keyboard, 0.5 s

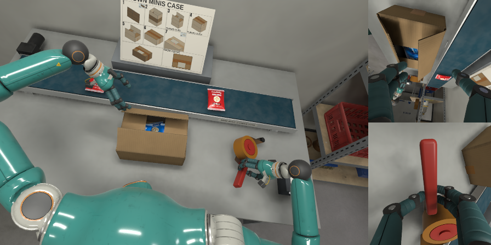R 360 876 244, -49 85 22, -68 -52 51, 15, tips 0 -15 144, 12 17 146, -12 18 147. L -140 710 472, 55 83 -6, -4 9 100, 90, tips 0 54 146, 12 -53 147, -12 -52 147. Base. Camera 1745, 10 88 46, 99 -11 0

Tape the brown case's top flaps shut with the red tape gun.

R> a11 r24 s1 i8 e20 j19 x14 thumb 0 -1 1 middle 0 -1 0
